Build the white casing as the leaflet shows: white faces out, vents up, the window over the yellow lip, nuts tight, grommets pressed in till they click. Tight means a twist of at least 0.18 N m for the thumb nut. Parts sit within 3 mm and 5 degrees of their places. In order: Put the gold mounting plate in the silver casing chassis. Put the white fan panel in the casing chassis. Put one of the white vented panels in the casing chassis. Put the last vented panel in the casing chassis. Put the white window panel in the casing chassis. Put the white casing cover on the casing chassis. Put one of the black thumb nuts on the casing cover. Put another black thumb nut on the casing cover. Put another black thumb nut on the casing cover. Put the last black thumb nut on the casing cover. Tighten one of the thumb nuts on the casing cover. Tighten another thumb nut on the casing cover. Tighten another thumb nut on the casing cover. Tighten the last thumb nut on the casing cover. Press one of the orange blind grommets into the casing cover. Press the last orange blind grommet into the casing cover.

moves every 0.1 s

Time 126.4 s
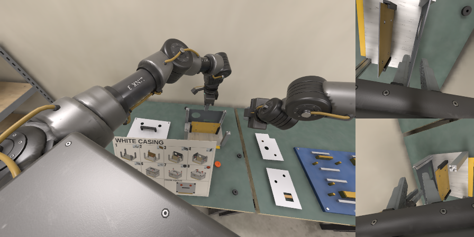C551 R578615346509576564488565425030e619533272 L539645384500600500510500600020e493552347

R549508465498512501500e528497472 L450480511499506504500
R550508464499511501500 L437490514499507505500
R551508464500512500500 L428497516499507505500
R551508464500512499500 L429498515500507504500
R551508465501512498500e524504467 L429498515502506502500
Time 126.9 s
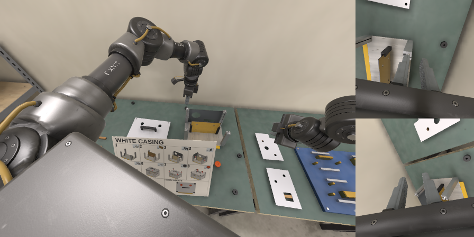C551 R604619328522577560472564428030e634535256 L509639391493600500521502598020e469543357

R549507466502512498500e522503466 L430498514503505500500
R541505471502510498500 L429497513506503498500
R530504478502507498500 L429498512507502497500e421499501
R516502489 L429498512509502495500e415504494
R506501496 L429499512509502495500e416507487
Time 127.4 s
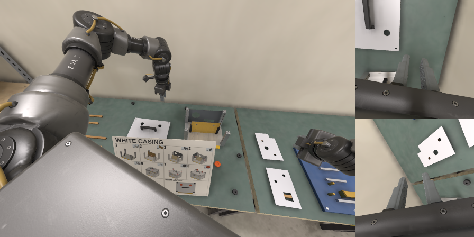C551 R622622315532574559464567435030e643537242 L473638398497599511527491596020e431541359

L430499511509501494500e418512480
L431499509509501494500e424510474
L431500506508501494500e428510468
L431499503508501494500e431510462
L431499500508501494500e437510458
